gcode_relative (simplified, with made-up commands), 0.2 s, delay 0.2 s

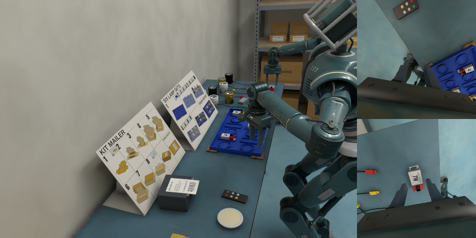R 343 -578 849, 0 0 -100, -100 -3 0, 49. L 310 335 973, 0 0 -100, 70 -71 0, 39. Base. Camera 178 1319 1605, 37 -80 -47, -92 -37 -10

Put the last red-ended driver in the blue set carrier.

T1 G91 G1 X0.1 Y0.0 Z-6.2 A0.0 B0.0 C0.0 S48.4
